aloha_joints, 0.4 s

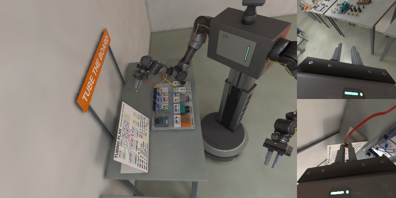R joints 26 8 16 110 49 -104 30, 582 -444 1137, 64 -1 -77, -77 4 -64, 11. L joints -25 34 10 129 0 -49 -1, 449 467 1086, 86 24 -45, -8 -81 -59, 28. Torso joints 944. Base. Camera 978 402 2083, -31 -56 -77, -74 65 -18
[-0.432, 0.590, 0.176, 2.257, -0.002, -0.858, -0.021, 0.26, 0.462, 0.136, 0.278, 1.926, 0.849, -1.809, 0.530, 0.10, 0.944, 0.000, 0.000, 0.000]

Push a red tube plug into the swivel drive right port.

[-0.431, 0.592, 0.176, 2.256, -0.003, -0.858, -0.019, 0.26, 0.333, 0.350, -0.141, 2.311, 0.590, -1.668, 0.861, 0.00, 0.944, 0.000, 0.000, 0.000]
